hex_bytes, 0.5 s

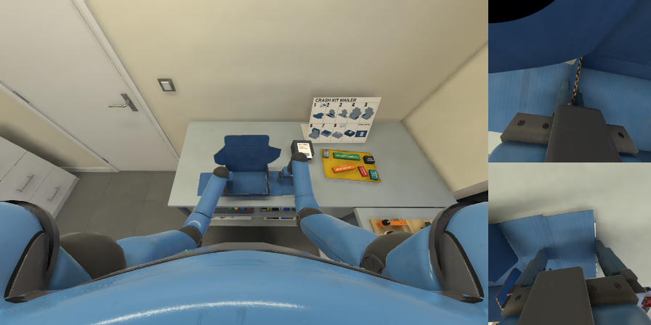R 256 885 430, -5 100 -1, 100 5 1, 94. L -111 888 448, -1 92 38, 100 0 2, 6. Base. Head 0 58. Camera 907, 0 85 53, 100 0 0

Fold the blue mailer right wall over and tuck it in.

80E7C072186A808802041800800800800800800FFF800800800800800
